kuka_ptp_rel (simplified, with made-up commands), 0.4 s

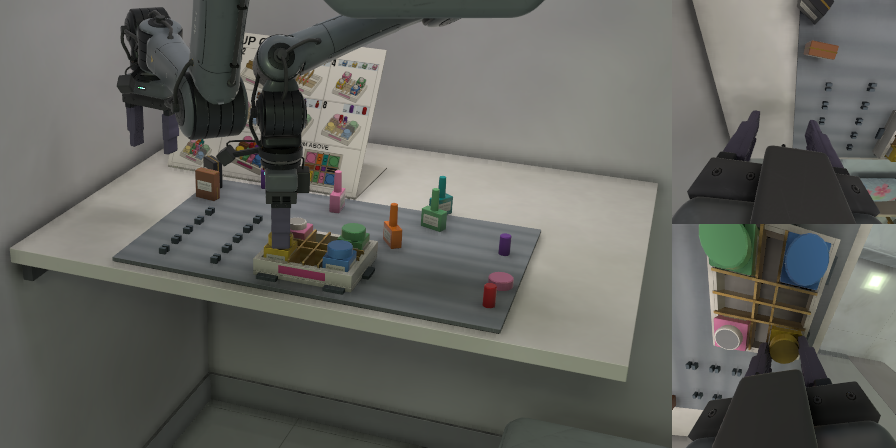R joints 54 -21 -114 70 -69 -28 -83, 210 161 73, 0 0 -100, -100 7 0, 40. L joints 11 3 15 89 0 -100 -53, 480 367 143, 0 0 -100, -61 -79 0, 66. Torso joints 585. Base. Camera -1319 312 767, 90 -14 -40, -14 -99 3

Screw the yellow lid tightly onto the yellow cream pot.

R: PTP_REL {A1 -1.17, A2 0.42, A3 1.14, A4 -0.64, A5 -0.39, A6 -1.25, A7 5.18}
R: GRIP(32.5)
